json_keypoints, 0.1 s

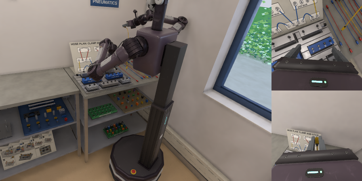R 542 -314 1304, 91 -3 -42, -3 -100 1, 13. L 462 -73 1013, 37 -44 -82, -76 -65 0, 110. Base. Camera -458 1032 1612, 43 -75 -51, -82 -56 14
{"right": {"points": [433.1, -310.6, 1353.9, 542.6, -298.1, 1303.5, 541.5, -330.7, 1303.7]}, "left": {"points": [417.8, -20.8, 1111.1, 412.9, -115.6, 1013.0, 511.7, -31.2, 1012.6]}, "base": [0.0, 0.0, 0.000]}

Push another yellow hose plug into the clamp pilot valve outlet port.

{"right": {"points": [433.2, -310.6, 1354.0, 542.4, -304.4, 1303.6, 541.7, -324.6, 1303.7]}, "left": {"points": [418.0, -20.7, 1111.0, 413.0, -115.5, 1012.9, 511.9, -31.1, 1012.5]}}
